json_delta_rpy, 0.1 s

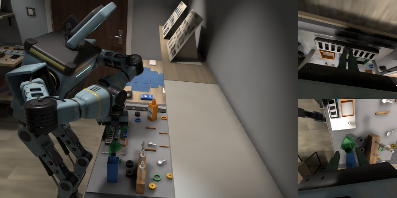R 415 -242 173, 0 1 -100, 95 31 0, 48. L 325 -47 60, 41 10 -91, -19 98 3, 7. Base. Camera 692 -1065 831, -15 87 -47, 97 21 8

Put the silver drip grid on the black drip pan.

{"left": {"position": {"x": 0.8, "y": 1.2, "z": -1.9}, "rotation": {"roll": -0.6, "pitch": 2.4, "yaw": -0.1}, "grip": 0.00}}
